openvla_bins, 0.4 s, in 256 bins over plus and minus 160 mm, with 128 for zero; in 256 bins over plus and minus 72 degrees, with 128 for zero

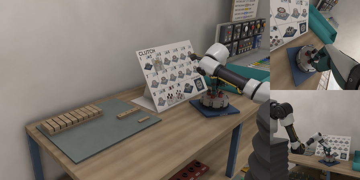R 363 7 1097, 1 93 38, 55 -32 77, 0, tips 16 38 124, 16 57 124, 7 45 63, -10 43 56, -22 41 51. Base. Camera 512, -1 -93 -37

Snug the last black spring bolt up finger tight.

127 126 128 128 128 128 11 122 112 133 126 139 131 128 128 128 128 128 128 128 128 128 128 128 128
